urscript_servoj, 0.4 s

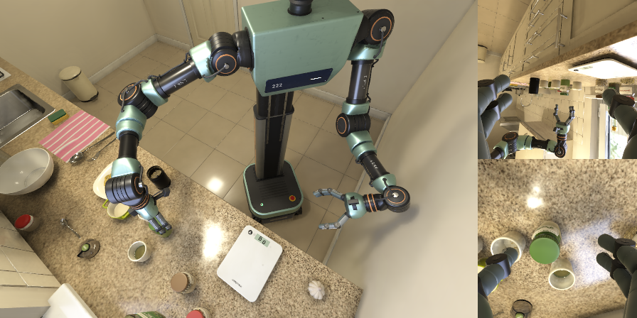R joints -1 73 92 -107 90 156, 417 -565 1092, -1 -1 -100, 90 44 -1, 90, tips 0 -54 145, 12 53 146, -12 53 147. L joints 23 -4 72 -124 104 0, 490 8 1024, -22 -84 -50, 97 -23 -4, 104, tips 0 61 146, 12 -60 147, -12 -60 147. Torso joints 880. Camera 712 -279 1815, -54 4 -84, 18 98 -8
servoj([-0.0105, 1.2758, 1.6086, -1.8759, 1.5750, 2.7252]) # right
rq_move(73) # right
set_thumb([0.000, -0.054, 0.145]) # right
set_index([0.012, 0.053, 0.146]) # right
set_middle([-0.012, 0.053, 0.147]) # right
servoj([0.3972, -0.0736, 1.2559, -2.1613, 1.8100, -0.0020]) # left
rq_move(46) # left
set_thumb([0.000, 0.061, 0.146]) # left
set_index([0.012, -0.060, 0.147]) # left
set_middle([-0.012, -0.060, 0.147]) # left
set_torso([0.880])

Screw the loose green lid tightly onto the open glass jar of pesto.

servoj([0.0131, 1.2649, 1.6406, -1.8804, 1.6086, 2.7560]) # right
rq_move(72) # right
set_middle([-0.012, 0.053, 0.146]) # right
servoj([0.3967, -0.0745, 1.2571, -2.1622, 1.8099, -0.0014]) # left
rq_move(45) # left
set_thumb([0.000, 0.061, 0.145]) # left
set_index([0.012, -0.060, 0.146]) # left
set_middle([-0.012, -0.061, 0.147]) # left
